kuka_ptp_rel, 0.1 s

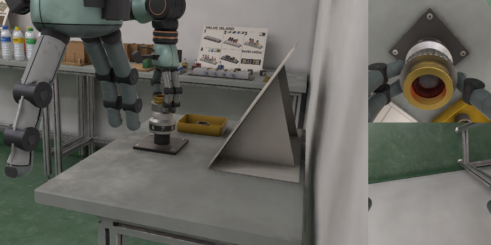R joints 27 0 87 0 -114 -90, 545 -237 1063, 0 0 -100, 0 100 0, 126, tips 0 -75 146, 12 74 147, -12 74 147. L joints -12 23 112 23 -98 -32, 355 330 958, 0 0 -100, -75 66 0, 50, tips 0 34 145, 12 -34 146, -12 -32 146. Torso joints 921. Base. Camera 761 -515 1170, -37 89 -27, 92 39 4

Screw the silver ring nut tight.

L: PTP_REL {A1 -0.18, A2 0.09, A3 0.14, A4 0.05, A5 0.29, A6 -2.05}
L: GRIP(35.1)
